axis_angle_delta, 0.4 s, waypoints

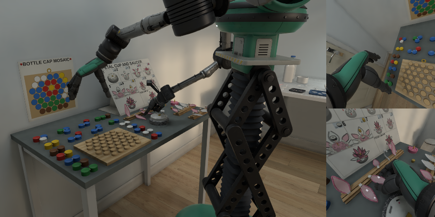R 340 -409 25, 59 -17 -79, -27 -96 0, 13, tips 16 27 124, 16 66 125, 6 44 69, -10 41 62, -21 40 56. L 550 15 246, 0 0 -100, -100 0 0, 96, tips 15 12 123, 21 -106 124, 4 -106 125, -13 -107 122, -28 -104 102. Base. Camera 392 851 476, -11 -94 -32, -99 11 1

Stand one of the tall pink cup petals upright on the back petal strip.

right position: 0.3 -0.3 1.4; gripper: 0.0; thumb: 0.1 0.4 -0.1; index: 0.0 -0.4 -0.1; middle: 0.0 0.0 0.1; ring: 0.0 0.0 0.0; little: 0.0 0.0 0.0
left position: 0.0 0.0 0.0
base: 0.0 0.0 0.0
